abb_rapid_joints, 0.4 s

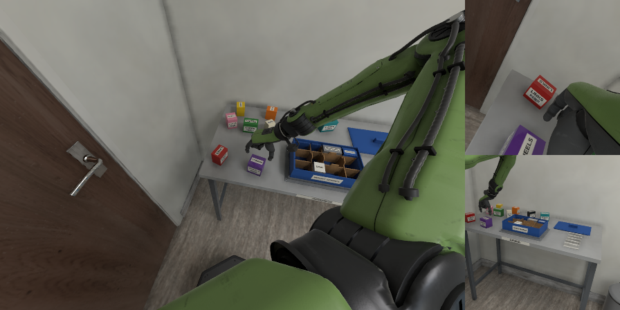R joints -45 122 116 2 91, 443 -298 107, 0 0 -100, 76 65 0, 52, tips 15 1 124, 15 92 125, 7 43 74, -10 40 66. Torso joints 697. Base. Head -25 52. Camera 118 -32 625, 56 -26 -79, -42 -91 0
MoveAbsJ [-44.7,122.1,115.5,1.9,90.6], vmax, fine, tool0;
g_MoveTo 52.3;
Set_thumb [15.3,0.7,124.4];
Set_index [15.0,92.4,125.5];
Set_middle [6.5,43.4,73.9];
Set_ring [-9.8,40.4,66.1];
Set_torso [697.1];
Set_base [0.0,0.0,0.0];
Set_head [-25.1,52.1];

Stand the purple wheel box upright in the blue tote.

MoveAbsJ [-44.7,122.3,115.7,1.6,90.8], vmax, fine, tool0;
g_MoveTo 52.2;
Set_thumb [15.2,0.8,124.4];
Set_index [15.0,92.6,125.5];
Set_middle [6.5,43.5,73.6];
Set_ring [-9.8,40.3,65.6];
Set_torso [651.0];
Set_base [-0.2,0.0,0.0];
